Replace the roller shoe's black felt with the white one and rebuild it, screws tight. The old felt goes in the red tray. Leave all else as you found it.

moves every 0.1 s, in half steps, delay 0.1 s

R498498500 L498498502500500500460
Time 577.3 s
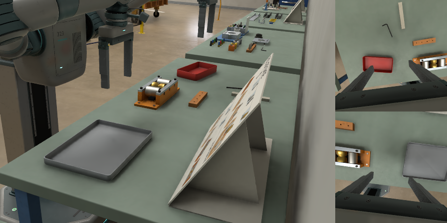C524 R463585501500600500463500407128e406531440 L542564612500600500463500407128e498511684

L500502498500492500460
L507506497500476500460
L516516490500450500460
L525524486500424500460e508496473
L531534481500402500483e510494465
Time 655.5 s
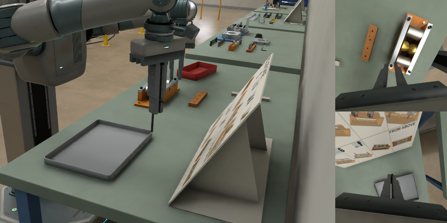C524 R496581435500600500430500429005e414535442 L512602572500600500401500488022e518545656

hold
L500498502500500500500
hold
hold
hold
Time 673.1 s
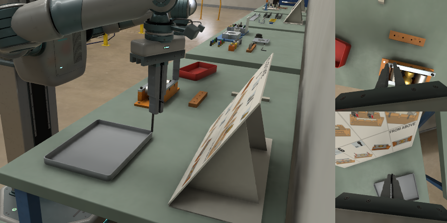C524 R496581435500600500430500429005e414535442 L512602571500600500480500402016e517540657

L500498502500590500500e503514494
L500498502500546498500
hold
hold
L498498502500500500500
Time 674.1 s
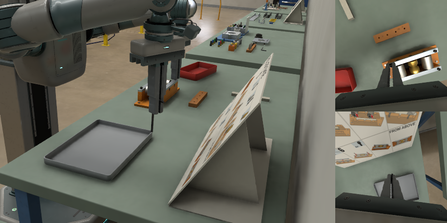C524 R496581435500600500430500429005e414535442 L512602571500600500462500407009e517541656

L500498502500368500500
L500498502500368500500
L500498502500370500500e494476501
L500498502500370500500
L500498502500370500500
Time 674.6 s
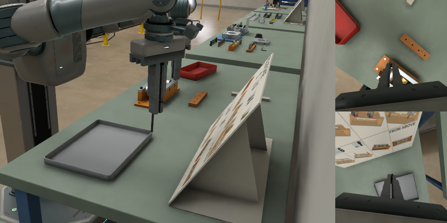C524 R496581435500600500430500429005e414535442 L512602571500600500560500420009e516535657

L500498502500368500500e492476499
L500498502500368500500
L500498502500368498500
L500498502500370498500e490472496
L500498502500370498500
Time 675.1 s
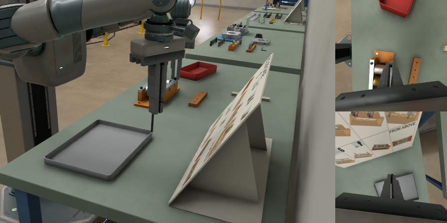C524 R496581435500600500430500429005e414535442 L512602571500600500599500510009e514529657

L500498502500370500500
L500498502500370500500e489468494
L500498502500368500500
L500498502500368498500
L500498502500368498500
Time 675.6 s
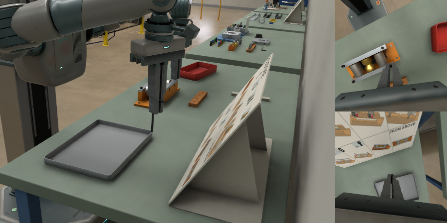C524 R496580435500600500430500429005e414535442 L512602571500600500543500590009e511521656

L499498504500370500500
L500498502500370500500e485466494
L499498504500370500500
L500498502500368500500
L500496502500374500500e480462485
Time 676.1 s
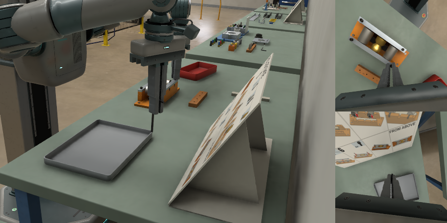C524 R496581435500600500430500429005e414535442 L512602571500600500445500584009e507513655

L500494502500410500500
L500490502
L499490504500486500500
L499490504
hold
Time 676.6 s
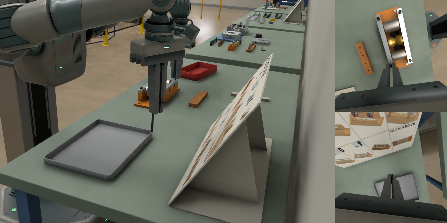C524 R496581435500600500430500429005e414535442 L512600572500600500411500546009e505509654

L498494502
hold
hold
hold
L504500501
L509500497500502500500
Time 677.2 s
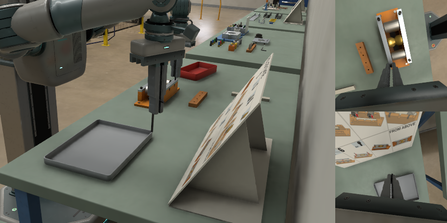C524 R496581435500600500430500429005e414535442 L512600571500600500411500546009e505509654

L519502493500512500500
L528502488500524498500
L535504481500552498500
L540506476500576498500
L543508470500600500500
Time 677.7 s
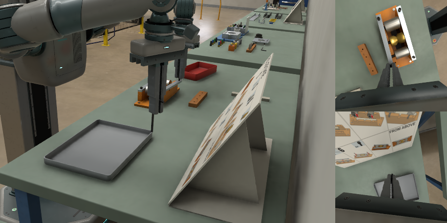C524 R496581435500600500430500429005e414535442 L517600568500600500423500564009e508514650

L544508466498612500500
L542506464498618500500
L540504462498620498500e519544458
L537502459498620498500e513536454
L534502455498622498500
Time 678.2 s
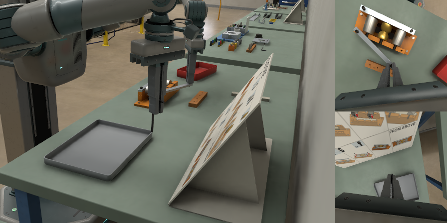C524 R496581435500600500430500429005e414535442 L528602560500600500501500600009e513524643

L530502452500622498500
L528502452500620500500
L524500451498616500500
L519500454498608500500
L514500464498588498500
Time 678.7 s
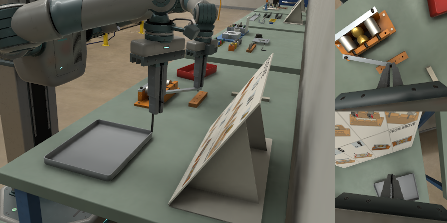C524 R496581435500600500430500429005e414535442 L534603549499600500581500559009e515532631

L510500475500562498500
L504500488500534500500
hold
L500498502
L500498502498500500500
